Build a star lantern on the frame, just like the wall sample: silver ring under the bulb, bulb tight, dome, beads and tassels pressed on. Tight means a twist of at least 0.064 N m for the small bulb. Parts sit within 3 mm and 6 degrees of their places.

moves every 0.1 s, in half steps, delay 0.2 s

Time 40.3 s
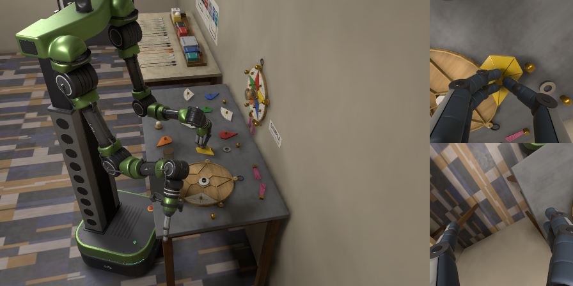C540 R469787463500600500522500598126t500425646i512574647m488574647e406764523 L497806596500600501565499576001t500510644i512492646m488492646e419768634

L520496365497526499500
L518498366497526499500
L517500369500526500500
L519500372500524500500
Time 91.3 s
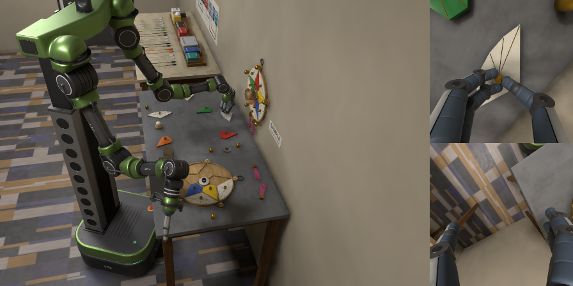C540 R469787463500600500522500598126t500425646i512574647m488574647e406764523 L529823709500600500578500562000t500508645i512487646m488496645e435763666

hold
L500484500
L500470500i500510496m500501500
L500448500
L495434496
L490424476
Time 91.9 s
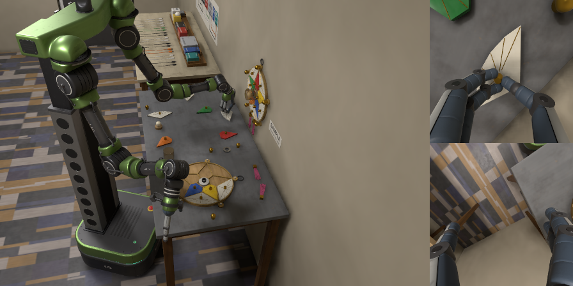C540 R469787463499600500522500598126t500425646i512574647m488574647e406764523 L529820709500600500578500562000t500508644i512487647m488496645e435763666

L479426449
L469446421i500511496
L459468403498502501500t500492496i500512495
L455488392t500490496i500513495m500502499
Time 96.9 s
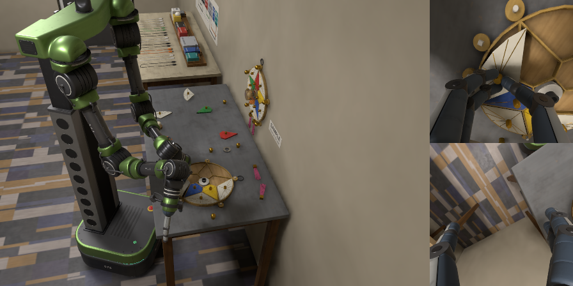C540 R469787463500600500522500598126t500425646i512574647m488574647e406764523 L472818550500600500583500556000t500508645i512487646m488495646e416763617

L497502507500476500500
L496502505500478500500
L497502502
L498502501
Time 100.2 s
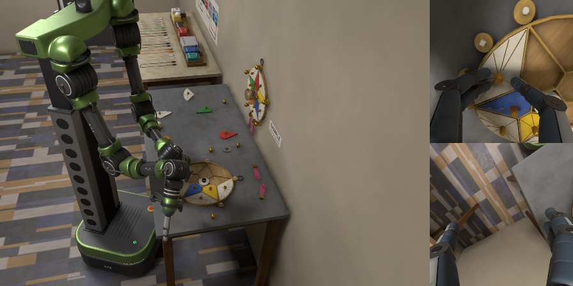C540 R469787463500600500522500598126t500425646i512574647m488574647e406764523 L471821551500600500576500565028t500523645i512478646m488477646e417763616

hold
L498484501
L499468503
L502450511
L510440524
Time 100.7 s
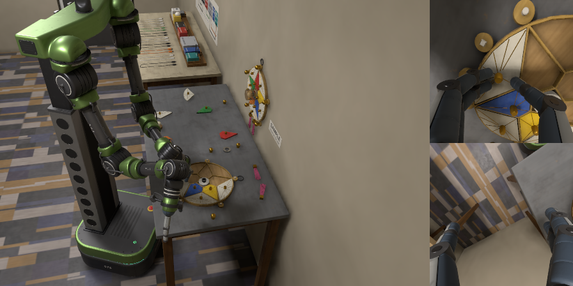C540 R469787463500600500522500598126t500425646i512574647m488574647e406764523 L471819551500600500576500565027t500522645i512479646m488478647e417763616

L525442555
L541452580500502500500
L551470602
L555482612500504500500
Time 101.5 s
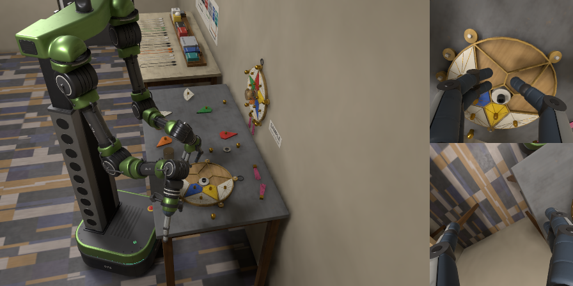C540 R469787463500600500522500598126t500425646i512574647m488574647e406764523 L485807577499600499577501563027t500522645i512479646m488478647e416768630

L553502606
L553506608
L551504614500502500500
L552502618502504499500
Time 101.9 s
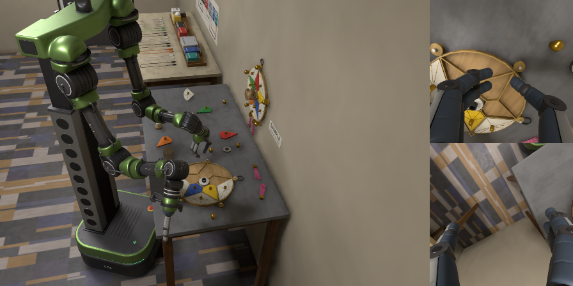C540 R469787463500600500522500598126t500425646i512574647m488574647e406764523 L494807595500600499578501562027t500522645i512479646m488478647e414769637

L554498619
L558498614501504497500
L561498610
L563498609502504499500
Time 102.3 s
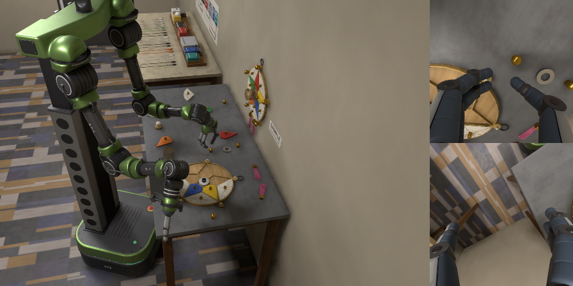C540 R469787463500600500522500598126t500425646i512574647m488574647e406764523 L504808615500600499580501560027t500522645i512479646m488478647e414770642

L560500609
L555500609502504499500
L553498608
L551498605
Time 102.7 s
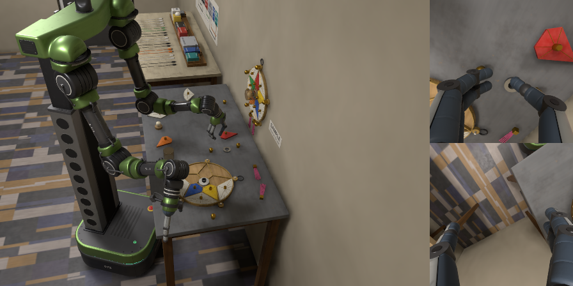C540 R469787463500600500522500598126t500425646i512574647m488574647e406764523 L515808634500600500581500559027t500522645i512479646m488478647e419769645

L546504594499502498500
L540514579
L529526560
L522532541502502499500
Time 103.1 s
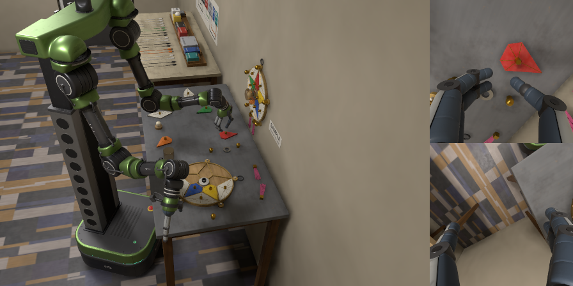C540 R469787463500600500522500598126t500425646i512574647m488574647e406764523 L523809650500600499582501558027t500522645i512479646m488478647e424768648

L512532523
L503526510
hold
L498506501
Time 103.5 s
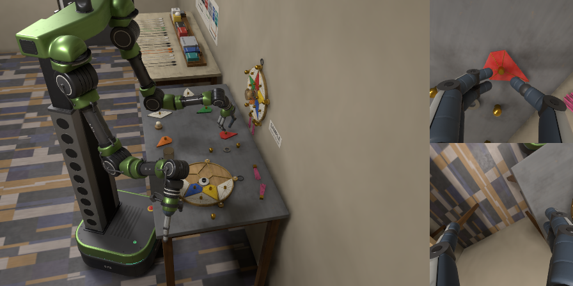C540 R469787463500600500522500598126t500425646i512574647m488574647e405764523 L526814656500600500582500557027t500522645i512479646m488478647e426767650

hold
hold
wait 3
L497498499
hold
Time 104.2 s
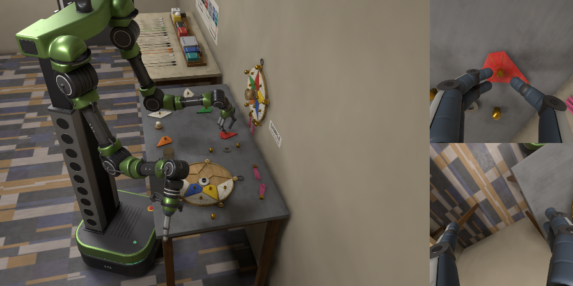C540 R469787463500600500522500598126t500425646i512574647m488574647e406764523 L526815656500600500582500557027t500522645i512479646m488478647e426767650

hold
L498502501
L498508501
L499512503
L501514502
L501514502
L501514502
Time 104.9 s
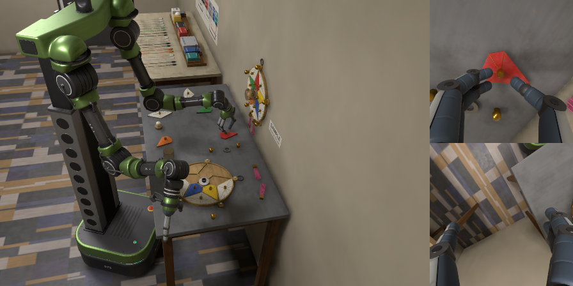C540 R469787463500600500522500598126t500425646i512574647m488574647e406764523 L526817656500600500582500557027t500522645i512479646m488478647e426767649

L501512502
L498512501
L498512501
L498510501
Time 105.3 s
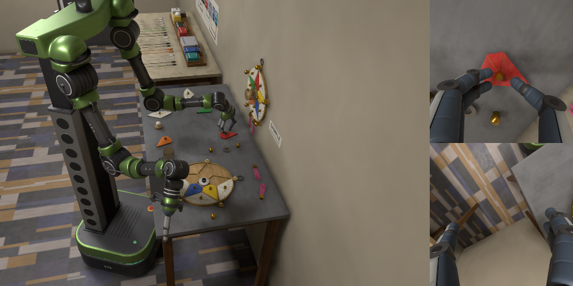C540 R469787463500600500522500598126t500425646i512574647m488574647e406764523 L527819656500600500582500557027t500522645i512479646m488478647e426767650

L499508503
hold
hold
hold
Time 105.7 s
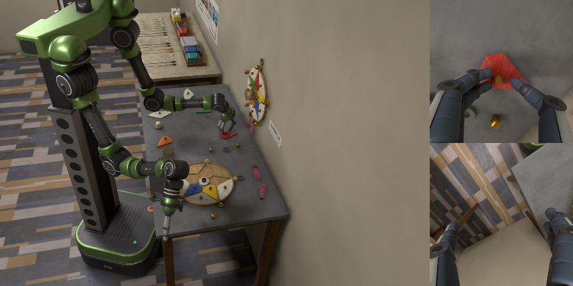C540 R469787463500600500522500598126t500425646i512574647m488574647e406764523 L527821656500600500582500557027t500522645i512479646m488478647e426767650

Lt500496501i500504501m500505500
hold
Lt500496500i500505500m500506500
Lt500494500i500506500m500506500
Lt500494500i500506500m500506500
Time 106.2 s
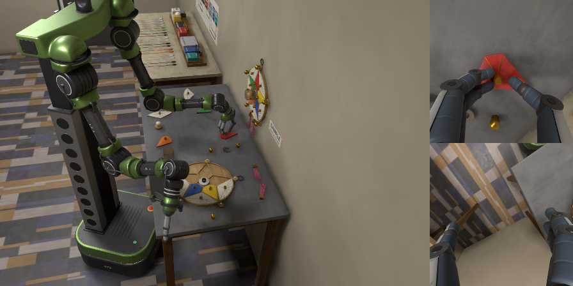C540 R469787463500600500522500598126t500425646i512574647m488574647e406764523 L527821656500600500582500557020t500519646i512482647m488483647e426767650

Lt500495500i500506500m500506500
Lt500495500i500506500m500506500
Lt500494500i500506500m500506500
Lt500497500i500506500m500506500
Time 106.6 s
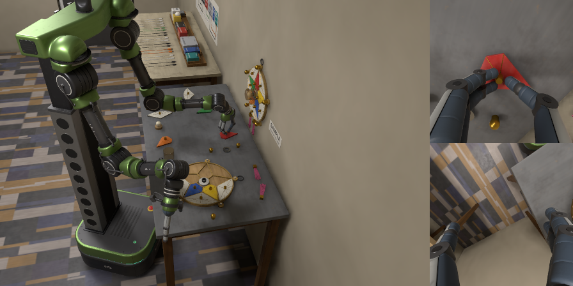C540 R469787463500600500522500598126t500425646i512574647m488574647e406764523 L527821656500600500582500557007t500513646i512489647m488490647e426767650

Lt500496498i500504498m500503498
Lt500491495i500508496m500507496
Lt500484492i500512494m500511494
Lt500484492i500513494m500512495
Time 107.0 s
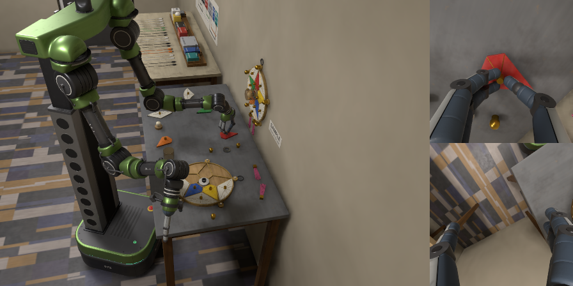C540 R469787463500600500522500598126t500425646i512574647m488574647e406764523 L527821656500600500582500557003t500511645i512491647m488492646e426767650

Lm500512495
hold
hold
L498486501
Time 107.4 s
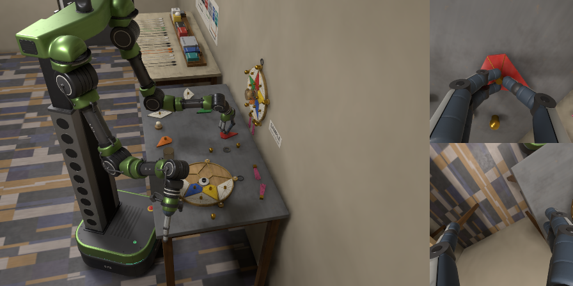C540 R469787463500600500522500598126t500425646i512574647m488574647e406764523 L527821656500600500582500557001t500510644i512491647m488493646e426767650

L498472501
L497452499
L495438496
L493430472
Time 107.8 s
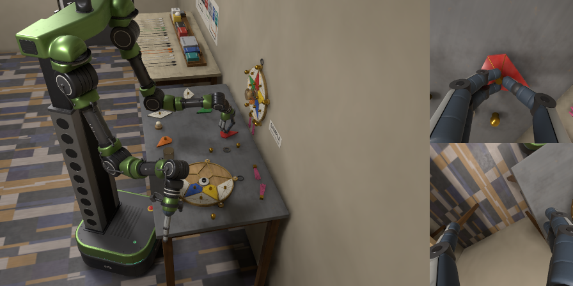C540 R469787463500600500522500598126t500425646i512574647m488574647e406764523 L527816656500600500582500557000t500510644i512491647m488493646e426767650

L489432442
L486448410500498500500
L482468392
L482486383
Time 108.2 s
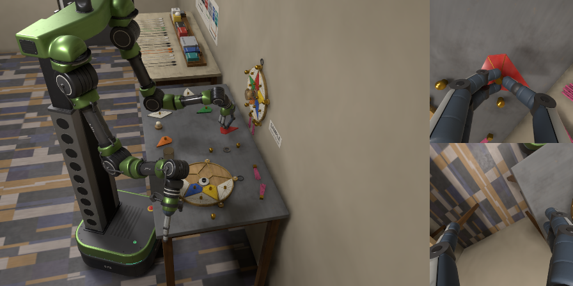C540 R469787463500600500522500598126t500425646i512574647m488574647e406764523 L525807648501600500582500557000t500509644i512491647m488493646e426767647

L483494382498498501500
L486498383
L485498385500496500500
L483498385
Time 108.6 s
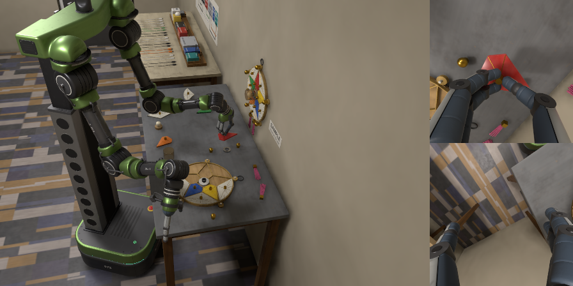C540 R469787463499600500522500598126t500425646i512574647m488574647e406764523 L523805628500600500581500558000t500509644i512491647m488493646e427766642

L483496385
L482500383498498501500
L482500383498498501500
L480502384
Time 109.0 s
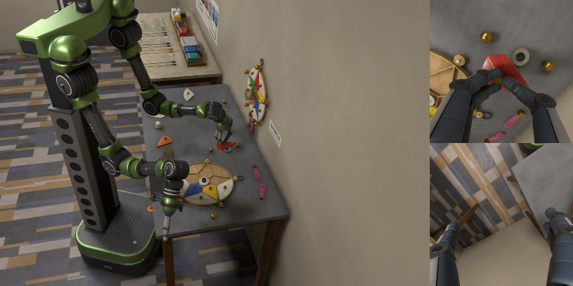C540 R469787463500600500522500598126t500425646i512574647m488574647e406764523 L520805605500600500580500560000t500509644i512491647m488493646e430765635

L479500387498498501500
L482498387500498500500
L483496385500496500500
L484498384
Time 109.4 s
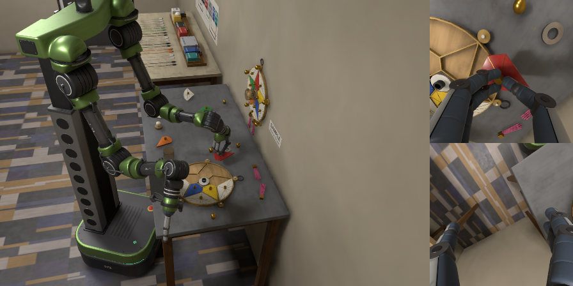C540 R469787463500600500522500598126t500425646i512574647m488574647e405764523 L517805585500600500579500561000t500509644i512491647m488493646e433761626

L482504387
L482518404
L484530426497498499500
L488538456
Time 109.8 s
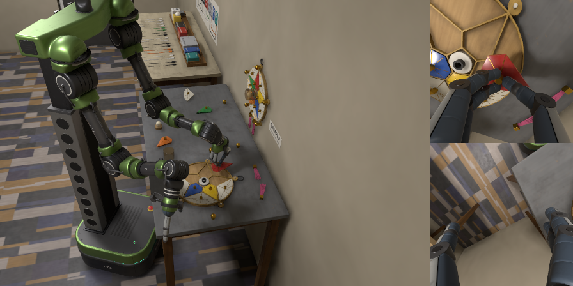C540 R469787463500600500522500598126t500425646i512574647m488574647e405764523 L515806567500600501579499562000t500509644i512491647m488493646e437755615

L493538481
L497534495
L497530499
hold
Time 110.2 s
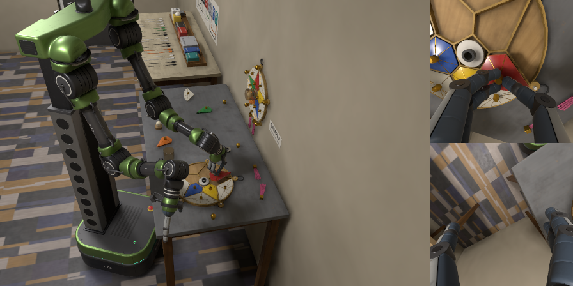C540 R469787463500600500522500598126t500425646i512574647m488574647e405764523 L513813561500600500578500562000t500509644i512491647m488493646e438753611

L498508501
hold
hold
hold
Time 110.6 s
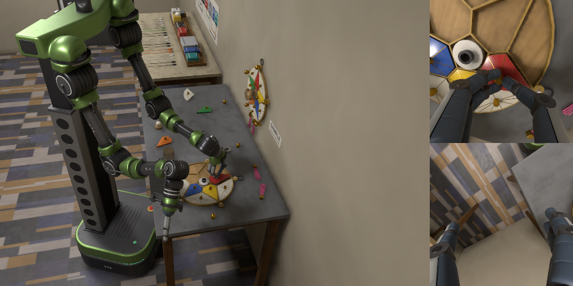C540 R469787463500600500522500598126t500425646i512574647m488574647e405764523 L513815561500600500578500562000t500509644i512491647m488493646e438753611

hold
hold
L498498504
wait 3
L499500503
L500504504501504502500
L500508504501506502500
L502510503
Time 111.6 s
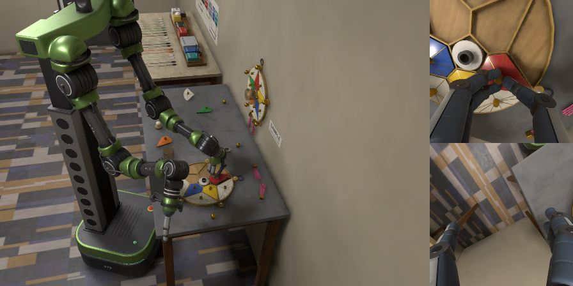C540 R469787463500600500522500598126t500425646i512574647m488574647e405764523 L514816561500600500579500562000t500509644i512491647m488493646e438753611

L501512502
L501510502
L499508503
L498508504
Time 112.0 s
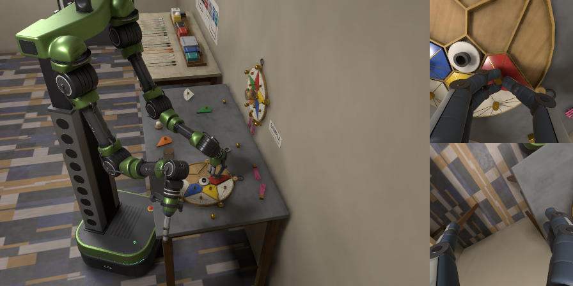C540 R469787463500600500522500598126t500425646i512574647m488574647e405764523 L514818561500600500580500560000t500509644i512491647m488493646e438753611

L498508504
L498498504
hold
hold
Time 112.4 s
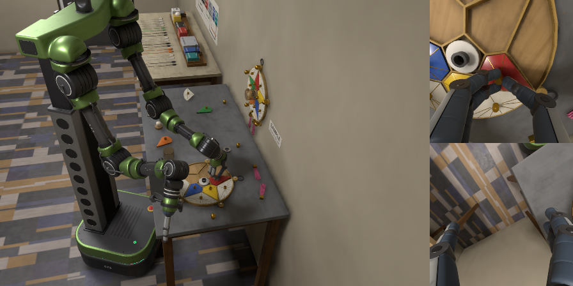C540 R469787463500600500522500598126t500425646i512574647m488574647e405764523 L514819561499600500580500560000t500509644i512491647m488493646e439752611

hold
hold
hold
hold
L498496501
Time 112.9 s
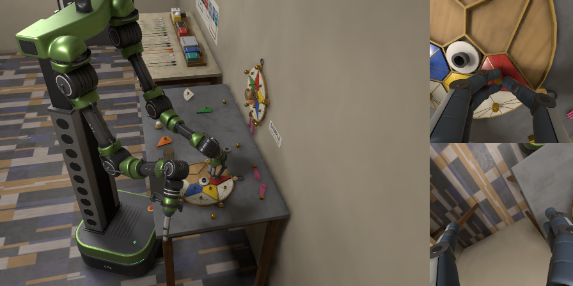C540 R469787463500600500522500598126t500425646i512574647m488574647e405764523 L514819561500600500580500560000t500509644i512491647m488493646e438753611

hold
L498500501
L498504501
L498506501
L499506503
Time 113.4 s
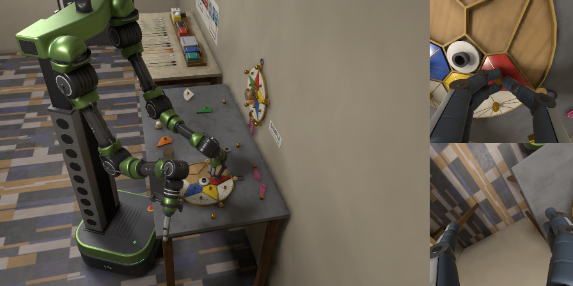C540 R469787463500600500522500598126t500425646i512574647m488574647e405764523 L514819561500600500580500560000t500509644i512491647m488493646e439752611

L501504502
L499506503
hold
hold
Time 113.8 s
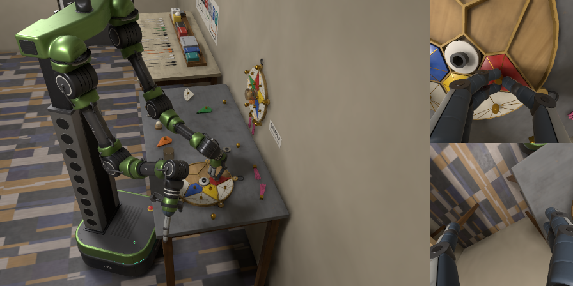C540 R469787463500600500522500598126t500425646i512574647m488574647e405764523 L514820561500600500580500560000t500509644i512491647m488493646e439752610

L498498501
hold
hold
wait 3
L497498502t500488495i500510496m500509496
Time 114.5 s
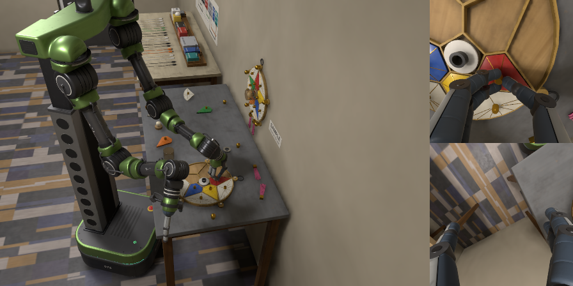C540 R469787463500600500522500598126t500425646i512574647m488574647e405764523 L514820561499600500580500560000t500509644i512491646m488494646e439752610

Lt500497498i500502498m500500498
L496496505t500508500i500492499m500490500
Lt500513501i500488500m500486501
Lt500514502i500487501m500485502
